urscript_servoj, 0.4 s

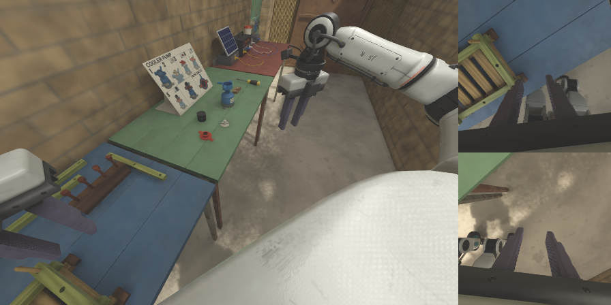R joints 85 75 -71 100 -89 104 31, 421 -428 998, 0 0 -100, -10 -99 0, 42. L joints 108 49 -87 128 -70 96 -85, 326 170 1038, 0 0 -100, 26 -97 1, 42. Torso joints 365. Base. Camera 139 -38 1332, 58 -32 -75, -48 -88 0
servoj([1.4767, 1.3077, -1.2441, 1.7521, -1.5488, 1.8082, 0.5481]) # right
rq_move(171) # right
servoj([1.8913, 0.8554, -1.5133, 2.2327, -1.2205, 1.6691, -1.4811]) # left
rq_move(171) # left
set_torso([0.365])
set_base([0.000, 0.000, 0.0000])

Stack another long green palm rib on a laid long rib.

servoj([1.4765, 1.3099, -1.2438, 1.7559, -1.5499, 1.8062, 0.5498]) # right
servoj([1.8918, 0.8546, -1.5134, 2.2326, -1.2198, 1.6702, -1.4804]) # left
set_base([0.000, 0.000, 0.2616])
